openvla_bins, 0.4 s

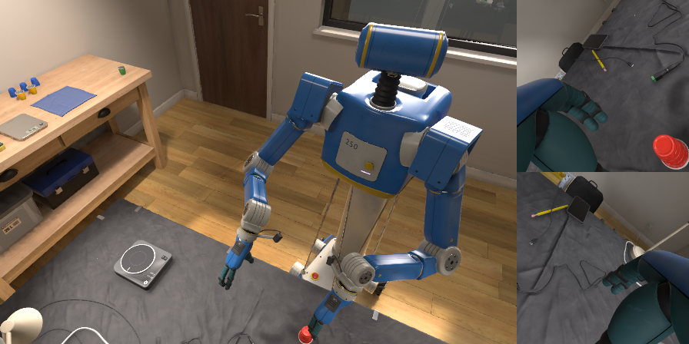R -62 327 1051, 0 73 69, -66 52 -55, 96, tips 15 -12 123, 21 106 124, 4 106 125. L 194 458 990, 1 73 68, 70 -49 52, 70, tips 15 -4 124, 21 -89 125, 4 -90 125. Base. Camera 1169, 0 -73 -68

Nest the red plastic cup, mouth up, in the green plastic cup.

128 128 128 128 128 128 255 128 128 128 128 128 128 128 128 128 117 151 149 129 129 127 186 128 128 128 128 128 128 128 128 128 128 128 128
